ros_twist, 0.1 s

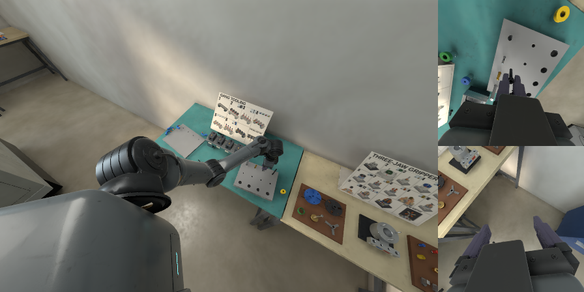R 531 -294 1105, 61 -11 -79, -4 -99 11, 94. L 544 390 992, 0 1 -100, -49 -87 -1, 12. Base. Head 76 56. Camera 177 69 1801, 14 55 -83, 97 -24 0

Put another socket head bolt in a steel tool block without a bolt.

right_twist: {linear: {x: 0.000, y: 0.000, z: 0.000}, angular: {x: 0.00, y: 0.00, z: 0.00}}
right_gripper: {position: 0.094}
left_twist: {linear: {x: -0.022, y: 0.045, z: 0.014}, angular: {x: -0.01, y: 0.00, z: 0.70}}
left_gripper: {position: 0.000}
cmd_vel: {linear: {x: 0.000, y: 0.000}, angular: {z: 0.00}}
head: {pan: 0.00, tilt: 0.00}
